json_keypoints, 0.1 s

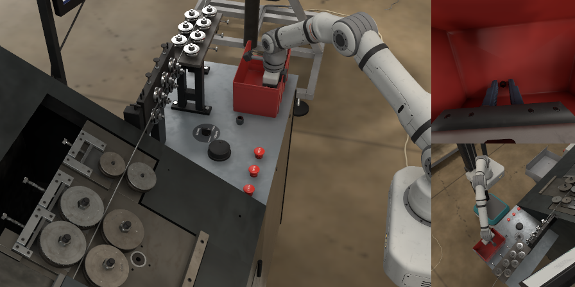R 567 -464 16, 0 0 -100, 0 -100 0, 21. Camera 353 1171 1389, 17 -70 -70, -97 -24 0
{"arm": {"points": [566.9, -464.0, 136.2, 567.0, -443.3, 16.2, 566.9, -484.5, 16.2]}}

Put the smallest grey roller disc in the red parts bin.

{"arm": {"points": [567.0, -464.1, 148.9, 567.2, -443.3, 28.9, 567.1, -484.6, 28.9]}}
